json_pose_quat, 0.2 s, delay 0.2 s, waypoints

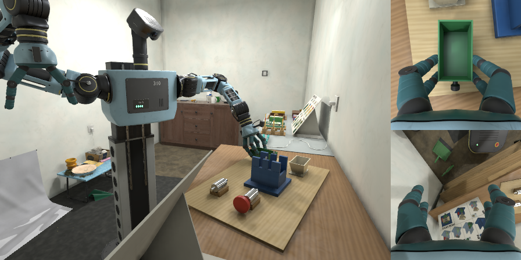R 330 -383 356, 0 0 -100, 0 100 0, 112, tips 19 -66 131, 19 66 131, -19 66 131, -19 -66 131. L 389 428 63, 50 5 -87, 10 -100 0, 53, tips 19 33 130, 19 -36 131, -19 -35 131, -19 34 131. Base. Camera 1002 -423 416, -77 59 -24, 61 79 0
{"right": {"position": [0.330, -0.383, 0.356], "rotation": [0.001, 0.001, -1.000, 0.001], "gripper": 0.112, "thumb": [0.019, -0.066, 0.131], "index": [0.019, 0.066, 0.131], "middle": [-0.019, 0.066, 0.131], "ring": [-0.019, -0.066, 0.131]}, "left": {"position": [0.389, 0.428, 0.063], "rotation": [0.013, -0.965, -0.048, -0.257], "gripper": 0.053, "thumb": [0.019, 0.033, 0.130], "index": [0.019, -0.036, 0.131], "middle": [-0.019, -0.035, 0.131], "ring": [-0.019, 0.034, 0.131]}, "base": [0.000, 0.000, 0.000]}

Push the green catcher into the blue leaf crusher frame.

{"right": {"position": [0.329, -0.383, 0.357], "rotation": [0.001, 0.000, -1.000, 0.001]}, "left": {"position": [0.389, 0.347, 0.068], "rotation": [0.020, -0.964, -0.078, -0.254], "gripper": 0.038, "thumb": [0.019, 0.014, 0.126], "index": [0.019, -0.005, 0.123], "middle": [-0.019, -0.005, 0.122], "ring": [-0.019, 0.004, 0.122]}, "base": [0.001, 0.000, 0.000]}
